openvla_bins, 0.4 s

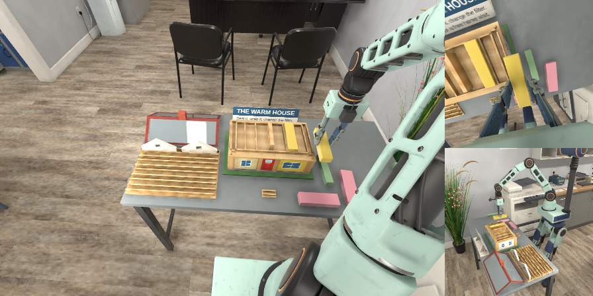R 353 -29 730, 0 63 78, 99 8 -7, 35. Base. Camera 730, 0 -63 -78

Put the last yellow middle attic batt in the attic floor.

58 110 141 128 126 126 55 128 128 128
